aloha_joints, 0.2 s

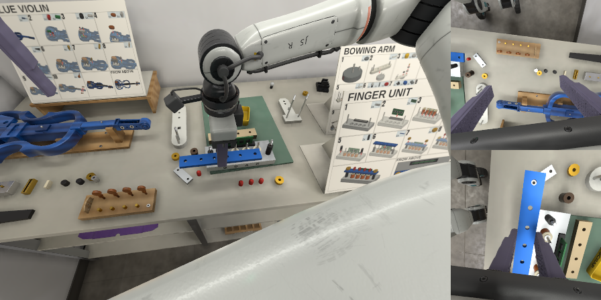R joints 107 35 -107 115 -80 77 2, 392 -117 126, 0 1 -100, 97 -25 0, 34. L joints 112 37 -81 81 -75 115 -131, 483 219 346, 0 0 -100, 0 100 0, 128. Torso joints 399. Base. Head -22 53. Camera 139 -28 509, 56 -22 -80, -37 -93 0
[1.958, 0.638, -1.405, 1.406, -1.305, 2.002, -2.288, 1.00, 1.865, 0.604, -1.868, 2.002, -1.401, 1.349, 0.029, 0.26, 0.399, 0.000, 0.000, 0.000, -0.382, 0.925]

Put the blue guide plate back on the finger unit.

[1.957, 0.638, -1.406, 1.406, -1.306, 2.001, -2.288, 1.00, 1.885, 0.720, -1.878, 1.969, -1.390, 1.392, -0.116, 0.22, 0.399, 0.000, 0.000, 0.000, -0.382, 0.925]
